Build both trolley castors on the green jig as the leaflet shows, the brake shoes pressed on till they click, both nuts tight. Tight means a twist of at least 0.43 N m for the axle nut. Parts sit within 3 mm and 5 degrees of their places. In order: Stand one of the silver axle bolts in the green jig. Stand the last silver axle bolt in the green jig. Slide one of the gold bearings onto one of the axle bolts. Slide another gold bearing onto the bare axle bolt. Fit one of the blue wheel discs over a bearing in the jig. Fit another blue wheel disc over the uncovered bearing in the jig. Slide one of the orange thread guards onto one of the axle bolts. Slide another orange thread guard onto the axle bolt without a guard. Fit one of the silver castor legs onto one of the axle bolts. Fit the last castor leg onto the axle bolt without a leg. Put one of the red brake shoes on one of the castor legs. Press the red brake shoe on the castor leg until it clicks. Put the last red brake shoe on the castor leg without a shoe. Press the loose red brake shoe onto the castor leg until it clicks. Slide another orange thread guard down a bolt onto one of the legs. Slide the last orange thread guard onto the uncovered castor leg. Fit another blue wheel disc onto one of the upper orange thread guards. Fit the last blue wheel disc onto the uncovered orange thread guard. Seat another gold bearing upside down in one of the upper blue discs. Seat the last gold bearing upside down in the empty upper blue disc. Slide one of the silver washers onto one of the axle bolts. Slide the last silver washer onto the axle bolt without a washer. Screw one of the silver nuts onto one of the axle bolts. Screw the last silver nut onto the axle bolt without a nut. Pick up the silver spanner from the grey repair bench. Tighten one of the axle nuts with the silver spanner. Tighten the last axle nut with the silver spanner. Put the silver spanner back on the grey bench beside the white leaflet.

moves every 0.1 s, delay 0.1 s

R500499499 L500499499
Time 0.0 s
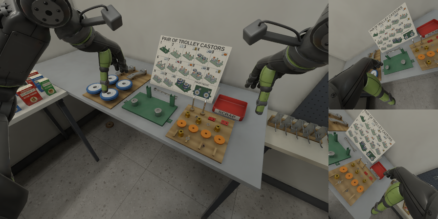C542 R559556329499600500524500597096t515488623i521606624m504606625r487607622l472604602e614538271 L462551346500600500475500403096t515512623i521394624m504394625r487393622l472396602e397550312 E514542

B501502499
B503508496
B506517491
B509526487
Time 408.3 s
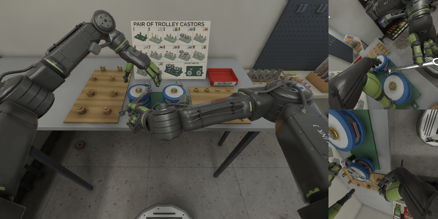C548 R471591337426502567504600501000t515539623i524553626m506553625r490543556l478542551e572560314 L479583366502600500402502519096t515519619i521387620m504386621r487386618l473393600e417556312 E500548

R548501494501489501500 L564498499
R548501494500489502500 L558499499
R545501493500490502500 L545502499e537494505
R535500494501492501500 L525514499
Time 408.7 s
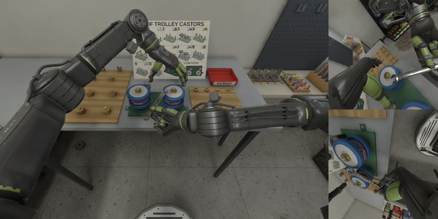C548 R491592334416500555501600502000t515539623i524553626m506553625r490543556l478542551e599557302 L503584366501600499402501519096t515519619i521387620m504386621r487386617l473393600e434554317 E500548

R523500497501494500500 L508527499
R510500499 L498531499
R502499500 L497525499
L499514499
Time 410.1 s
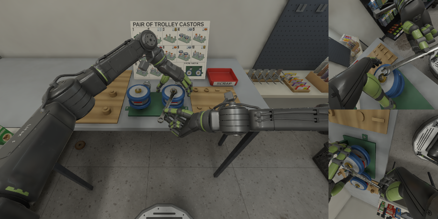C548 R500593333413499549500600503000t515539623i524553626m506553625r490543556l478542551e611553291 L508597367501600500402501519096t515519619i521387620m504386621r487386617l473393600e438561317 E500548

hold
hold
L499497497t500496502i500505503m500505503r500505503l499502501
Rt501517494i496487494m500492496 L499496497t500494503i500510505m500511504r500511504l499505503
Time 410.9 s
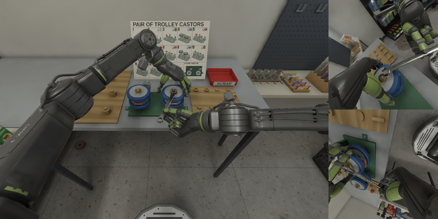C548 R500593333413499549500600503000t515539624i523553625m506553625r490543556l478542551e611553292 L507596366501600500402501519096t515513623i521395624m504395625r487394621l472401605e438561317 E500548

Lt500497501i500502501
hold
hold
Lt499498501
hold
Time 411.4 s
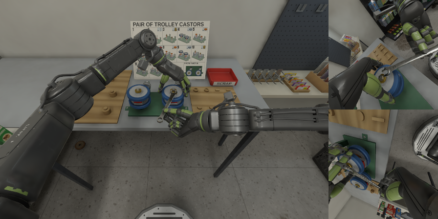C548 R500593333413499549500600503000t515539624i523553625m506553625r490543556l478542551e611553292 L507596366501600500402501519096t515510624i521396625m504396625r487397621l472398604e437561317 E500548

Li500502501
Lt500497501
Lm500501501
R499499500 Li500502501
R499499503498500499500 Lt500497501
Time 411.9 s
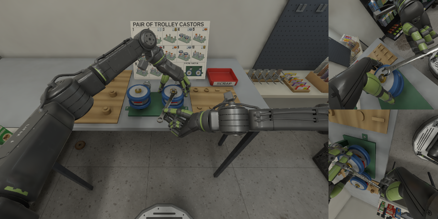C548 R500593333413499549500600503000t515539624i523553625m506553625r490543556l478542551e611553292 L507596366501600500402501519096t515510624i521397625m504396625r487397621l472398604e438561317 E500548

R499499506497500498500 Li500503501m500502500
R499499506 Lt500495501i500501500m500501500r500505500l500503502
R499499503 Lt500490502i500503501m500502500
R500499502 Lt500486503i500505501m500503500
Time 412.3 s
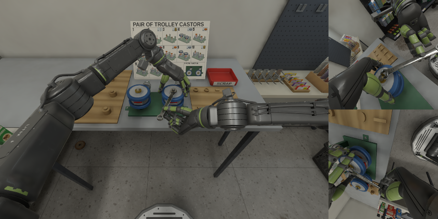C548 R500593335413501549502600500000t515539624i522553625m506553625r490543556l478542551e610551293 L507596366501600500402501519096t515509624i521397625m504397625r487400621l472400605e438561317 E500548

R501499501500500500500 Lt500491502i500504501m500502500
R502499501500498500500 L499499499t500495502i500503501
R501499501500497500500 Lt500497501i500502501m500501500
R496499501500502500500 Lt500497501i500501501
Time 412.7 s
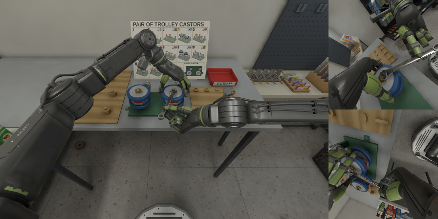C548 R501593336412501547502600500000t515539624i522553625m506553625r490543556l478542551e611550292 L507596366501600500402501519096t515509624i521397625m504397625r487401621l472401605e438561317 E500548

R493499502500506500500 Lt500497501
R500500502500500499500 L499500499500500500500
R508499501500492499500 Lt500496501
R503498502501497500500
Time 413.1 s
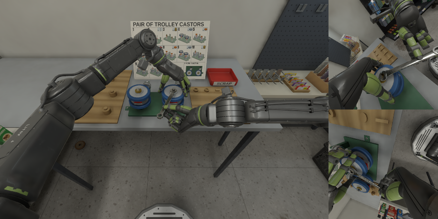C548 R501593337412502548502600499000t515539624i522553625m506553625r490543556l478542551e610550293 L507596366501600500402501519096t515510624i521397625m504397625r487401621l472401605e438561317 E500548

R494498503501506500500 Lt500495502i499502501
R497500501500502500500 Lt500496501i500501500
R505500500500494500500 L498499499t500497501
R504500500500497500500
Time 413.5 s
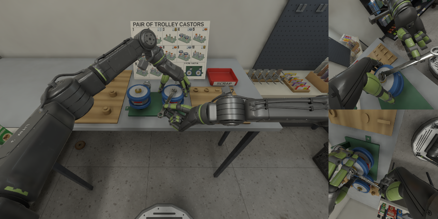C548 R501593338412502547502600500000t514539624i522553625m506553625r490543556l478542551e610549293 L507596366501600500402501519096t515509624i521396625m504397625r487401621l472401605e438561317 E500548

R496501500500504500500 Lt500499500i500501500
Lm500500501
R497499500501502500500i499488495m499492496 Li499500500
hold
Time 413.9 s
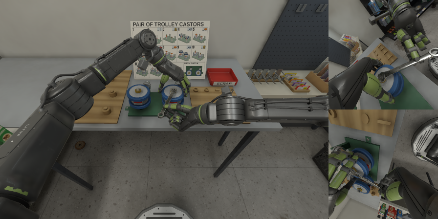C548 R501594339413502549502600500000t514539624i523553625m506553625r490543556l478542551e610549293 L507596366501600500402501519096t515509624i521397625m504396626r487401621l472401605e438561317 E500548

R499499498
Rt501518493i497490496
R499499499 Lm500500499
hold
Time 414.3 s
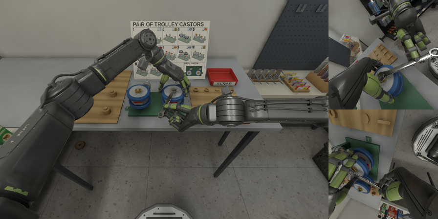C548 R500594338413502549502600500000t515539624i525553625m506553625r490543556l478542551e609550293 L507596366501600500402501519096t515509624i520396625m504396626r487401621l472401605e438561317 E500548

R496499499500503500500 Lt500500501i501500501
R492499500500507500500
R488499501500511500500
R485499503500514500500
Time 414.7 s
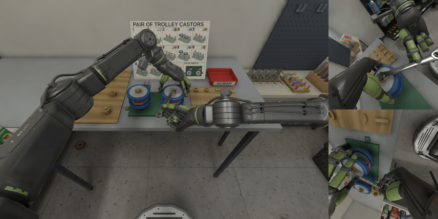C548 R499594339416502555502600500000t515539624i525553625m506553625r490543556l478542551e608552295 L507596366501600500402501519096t515510623i521396625m504396625r487401621l472401605e437561317 E500548

R484498504500515500500 Lt500499501
R484498504500515500500
R485499505500515500500
R486499506500515500500
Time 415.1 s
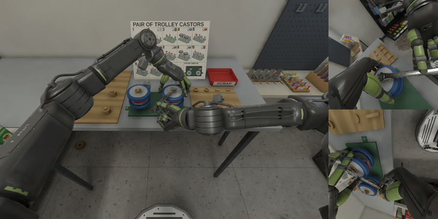C548 R493594342430503572502600499000t515539624i525552625m506553625r490543556l478542551e598558303 L507596366501600500402501519096t515510624i521397625m504396625r487401621l472401605e438561317 E500548

R488498506501513500500
R491499504501509500500
R495499502500505500500
Rt502518493i496489496
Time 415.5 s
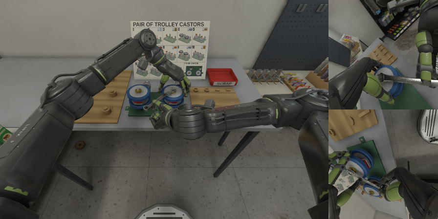C548 R490594344443502582502600499000t515539624i525553625m506553625r490543556l478542551e587562309 L507596366501600500402501519096t515511624i521397625m504396625r487401621l472401605e438561317 E500548

R499499500
hold
hold
R497499501500502500500
R495499502500505500500
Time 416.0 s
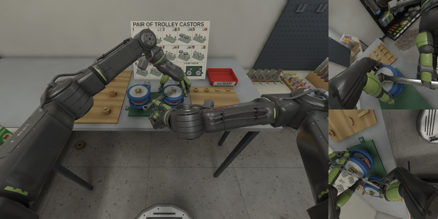C548 R489594344443502582502600498000t515539624i525552626m506553625r490543556l478542551e586562309 L507596366501600500402501519096t515511623i521397625m504396625r487401621l472401605e438561317 E500548

R492499505501508500500
R490499507501510499500
R490499506500509499500
R493498505500507500500
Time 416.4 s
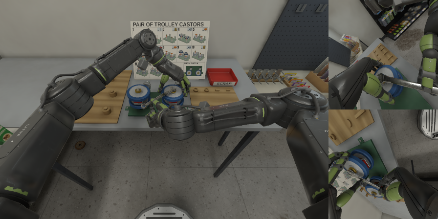C548 R487594347453502588502600498000t515539624i525552626m506553625r490543556l478542551e579563312 L507596366501600500402501519096t515511623i521397625m504396625r487401621l472401605e438561317 E500548

R496499503
R497499502
Rt503519493i496489495m500493497
hold
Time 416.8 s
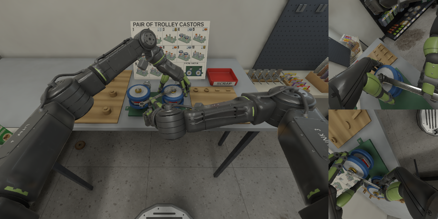C548 R486594348458503591502600498000t515539624i525552626m506553625r490543556l478542551e575563313 L507596366501600500402501519096t515511623i521397625m504396625r487401621l472401605e438561317 E500548

Lt501495502i499500500m500501501
Lt501487503i499504501m500503501
R499499500 Lt501477504i499509502m500506501
R502499497500497500500i497488494m499492496 Lt500477504i500510503r500501501
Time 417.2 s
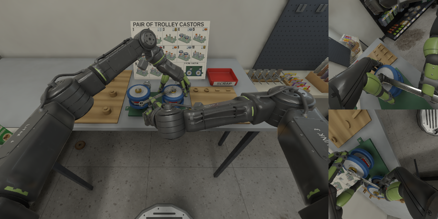C548 R486594348458503591502600498000t515539624i523553626m506553625r490543556l478542551e575563313 L507596366501600500402501519096t515509624i521397625m504397626r487401621l472401605e438561317 E500548

R505499495500494500500 Lt500485503i500507502m500504500
R508499492500490500500 Lt499491502i500506502m500503500
R511499490500487500500 Lt499494501i500505501r500503500
R510499492500488500500 Lt499495501i500504501r500502500
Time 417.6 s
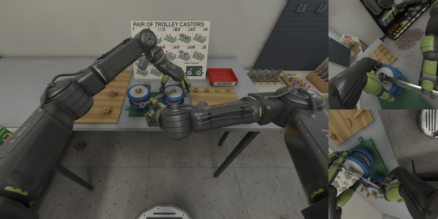C548 R488594346450503587502600498000t515539624i522553625m506553625r490543556l478542551e581563311 L507596366501600500402501519096t516507625i521396625m504396625r487400622l472401605e438561317 E500548

R507499494500491500500
R503499497500495500500 Lt499494501i500501500m501501500
Lt499496501i500499500m501500500
Lt499497501
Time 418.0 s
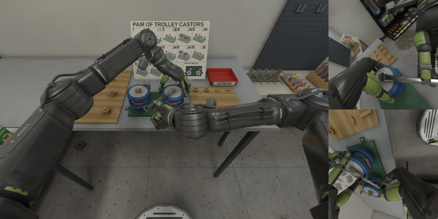C548 R490594344439502579502600498000t515539624i522553625m505553625r490543556l478542551e589561308 L507596366501600500402501519096t515509624i521397625m504398625r487402622l472401605e438561317 E500548

Lt499498501
Lr501500500
hold
Rt502514495i499490496m500494497
Rt501505499i500497499m500498499 Lr500501500
Rt500499500i500501500m500501500
R500499499t500497500i500503500m500503500 Lm499500500
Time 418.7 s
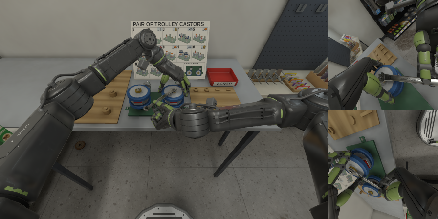C548 R490594344439503579502600498001t515538624i523554625m506554626r490543556l478542551e589561308 L507596366501600500402501519096t515509624i521396625m504397625r488401621l472401605e438561317 E500548

Ri500503500m500503500 Lt500498500
Ri499502500
Lt500499500m500501500
hold
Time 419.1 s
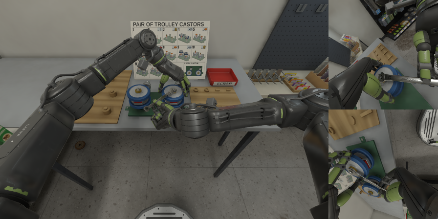C548 R490594344439502579502600498007t515536624i522557626m506557626r490543556l478542551e589561308 L507596366501600500402501519096t515509624i521396625m504396625r488401621l472401605e438561317 E500548

hold
R500498499500498501500
R500498499500495502500
R501498499500494502500
R501498499500495502500
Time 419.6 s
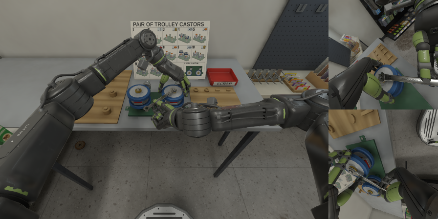C548 R490594344436502577501600498007t515535624i522557626m506557626r490543556l478542551e591561307 L507596366501600500402501519096t515509624i521396625m504396625r488401621l472401605e438561317 E500548

hold
hold
hold
R499500499
R499501499t500505500i502495500m501494499r500497511l501497509
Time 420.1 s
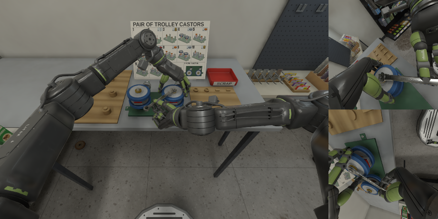C548 R491594344433500574499600498007t515535624i522557626m506557626r490543556l478542551e594561305 L507596366501600500402501519096t515509624i521396625m504396625r488401621l472401605e438561317 E500548

hold
R499499499t500505500i501494499m500494499
Rt501505499i500497499m499498499r500501502
Rt502513495i499494498m499495497r500501498l500501498
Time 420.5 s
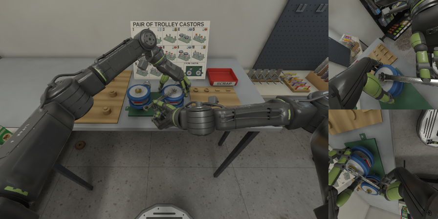C548 R491594343433500574499600498001t515537625i524554626m507554626r490540566l479539559e593561305 L507596366501600500402501519096t515509624i521396625m504396625r488401621l472401605e438561317 E500548

Rt503521491i498491496m499491495r500500497l500500497
Rt503521491i497489495m499490494r500500497l501500497
Rt502521491i497488495m499489494r500500497l501500498
Rr500500497l501501498
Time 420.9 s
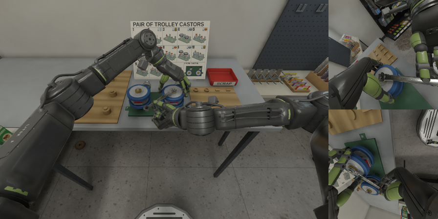C548 R491594344433500574499600498000t515540624i524553626m505553625r490540563l479539556e593561305 L507596366501600500402501519096t515509624i521396625m504396625r488401621l472401605e438561317 E500548

Rr500500497l500500498
Rr500500497l500500498
R499499499
R497499501500503500500r500501497l500501498
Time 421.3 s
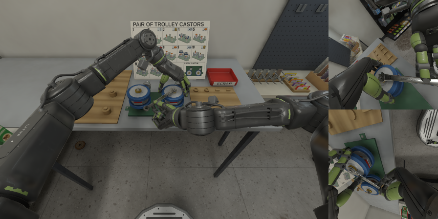C548 R491594344433500574499600498000t515540624i524553626m505553625r491540559l479540554e593561305 L507596366501600500402501519096t515509624i521396625m504396625r488401621l472401605e438561317 E500548

R494499502500506499500
R490499505501510499500
R488499507501514500500r499501499l500501499
R488499508500515500500
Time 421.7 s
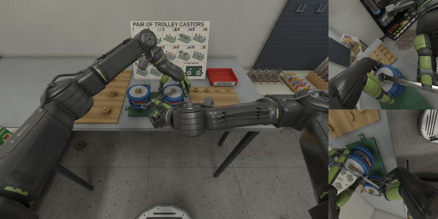C548 R488594346442501581500600499000t515540624i524553626m505553625r491541557l479541552e588562308 L507596366501600500402501519096t515510624i521396625m504397625r488401621l472401605e438561317 E500548

R488498509500514500500 Lt500499500m501500500
R490498508500512500500i496488495r500501499
R493498507500509500500
R494498505 Lt500499501
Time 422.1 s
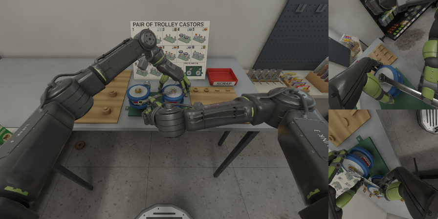C548 R485594349459502591500600498000t515539624i523553626m505553625r490542556l478541551e575564313 L507596366501600500402501519096t515510623i521396625m504396625r488401621l472401605e437561317 E500548

hold
hold
Lm499500500
R496498504501500500500 Lt500493502i500503501m499501500
Lt500484504i500507502m500504501
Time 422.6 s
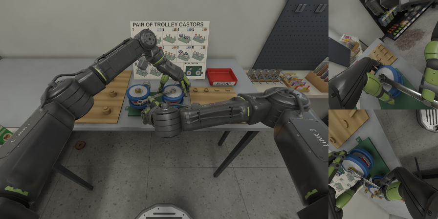C548 R485594350461502592500600498000t515539624i523553625m505553625r490542556l478541551e572565314 L507596367501600500402501519096t515511624i521396625m504397625r488402621l472401605e438561317 E500548

Lt500478504i500510503m500506501r500501501
Rm501491496 Lt500486503i500506502m500504501r500502501
R498498502500496501500 Lt500490502i499505501m500503500r500503501
R501498499500492501500 Lt500492502i499503501m500502500r500502500
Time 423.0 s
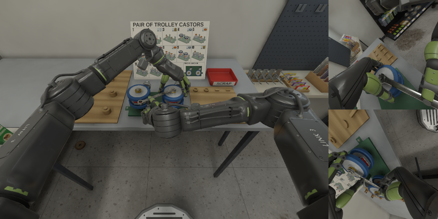C548 R485594350461501592500600498000t515539624i523553625m506553625r490542556l478541551e572565314 L507596367501600500402501519096t515508624i521398625m504397626r488401622l472401605e438561317 E500548

R505497496501488500500 Lt500494502r500501500
R508497493501486500500 Lt499496501i500502501m500501500r500500499
R509498492500487500500 Lt499497501r500501500
R507498492500490500500 Lr500502500
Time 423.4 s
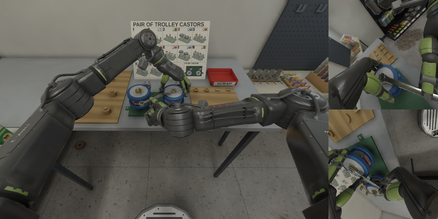C548 R487594347447501585499600499000t515539624i523553626m508553625r490542556l478541551e582563311 L508596366501600500402501519096t516509624i521397625m504397625r488401621l472401605e438561317 E500548

R502496491501494500500
R497495490 Lt499496501r500501500
R494495489 Li500501500
R492494489 Lt498493502i499502501
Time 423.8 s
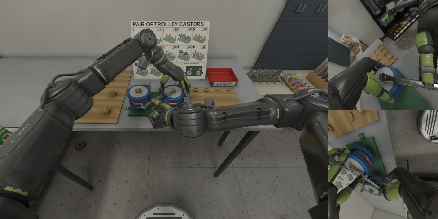C548 R488593344440500580499600499000t516539624i523554626m508553625r490542556l478541551e587562308 L507596366501600500402501519096t516510624i522397625m504397625r488402621l472401605e437561317 E500548

R493496491 Lt497495501i499501500
Lt498496501
R500499499t500522491m498492497 Lt500497501
Lt500498500i500501500m501500500
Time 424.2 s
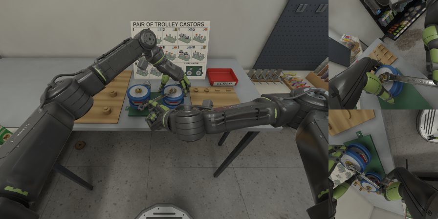C548 R486592341439500579499600499000t516539624i523554626m508553625r490542556l478541551e586562309 L507596366501600500402501519096t514509624i521397625m504397625r488401621l472401605e438561317 E500548

Lt500499500
Rt501521491m499491495 Li499500500
Lr500500501
Li500500501r500500501
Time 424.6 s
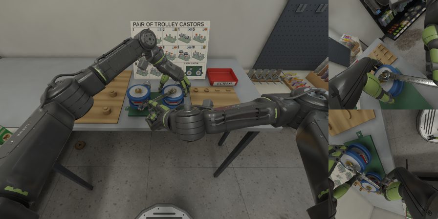C548 R487592341439500579499600499000t515540624i523554626m507553626r490542556l478541551e586562309 L507596366501600500402501519096t515510624i521397625m504397625r488401621l472401605e438561317 E500548

Lt500501500i501499500m500499500r500499500l500499500
Lt500503499i501498499m500497500r500497499l500497499
Lt500505499i500496499m500495499r500495499l500496498
Lt500510495i500489495m500490496r500486496l500489493
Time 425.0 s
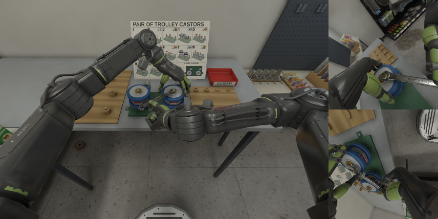C548 R487592341439500579499600499000t515540624i523554626m507553626r490542556l478541551e586562309 L507596366501600500402501519096t515511623i522396625m504395625r487400621l472400605e438561317 E500548

Lt500508496i500486493m500493497
Li500495496m500496497
Li500501499m500499499
Li500503501
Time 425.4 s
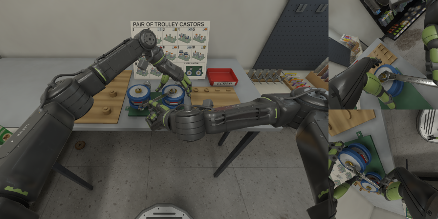C548 R487592341439500579499600499000t515540624i523554626m507553626r490542556l478541551e586562309 L507596366501600500402501519096t515520619i522384619m504387622r487386618l472390599e438561317 E500548

Lt500500499
Lt500500499
Ll500499499
hold
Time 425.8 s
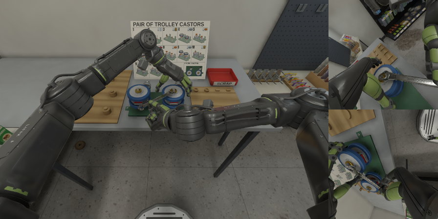C548 R487592341439500579499600499000t515540624i523554626m507553626r490542556l478541551e586562309 L507596366501600500402501519096t515519619i521387620m504386621r487386618l473391599e438561317 E500548

Ll499498498
hold
Ll499497498
L500497499
R498496497500502500500 L500489499
R497493495500506499500 L500479499
